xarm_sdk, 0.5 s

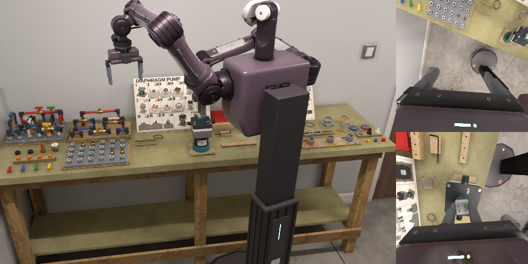R 442 73 207, 0 0 -100, -100 3 0, 29. L 313 465 497, 0 0 -100, 0 -100 0, 110. Base. Camera -1123 807 1064, 80 -36 -49, -41 -91 0
right.set_servo_cartesian([441.6, 72.8, 206.7, -179.9, -0.2, -91.6])
right.set_gripper_position(222)
left.set_servo_cartesian([313.4, 465.3, 497.5, 179.9, 0.1, 0.0])
left.set_gripper_position(850)
base.move(0.0, 0.0, 0.0)

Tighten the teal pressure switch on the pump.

right.set_servo_cartesian([440.4, 75.9, 205.8, -179.8, 0.0, -149.7])
right.set_gripper_position(384)
left.set_servo_cartesian([313.4, 466.0, 497.1, 179.9, 0.1, 0.0])
base.move(0.0, 0.1, 0.0)
